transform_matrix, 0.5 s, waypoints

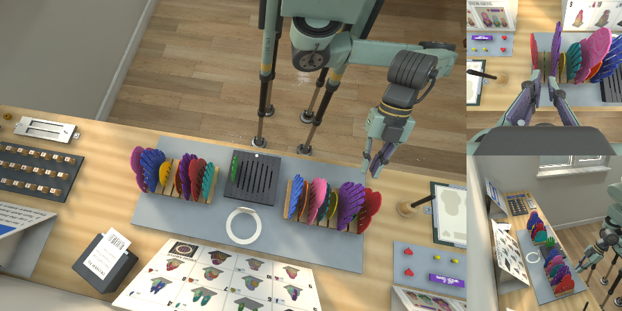R 575 194 980, 58 1 -82, 1 -100 0, 13. Camera 870 -55 1650, -36 -14 -92, -22 97 -6
matrix: 0.815 0.013 0.579 0.575 0.010 -1.000 0.008 0.194 0.579 0.000 -0.815 0.980; gripper: 0.013

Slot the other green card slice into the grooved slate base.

matrix: 0.815 0.015 0.579 0.609 0.011 -1.000 0.010 0.195 0.579 -0.002 -0.815 0.930; gripper: 0.009
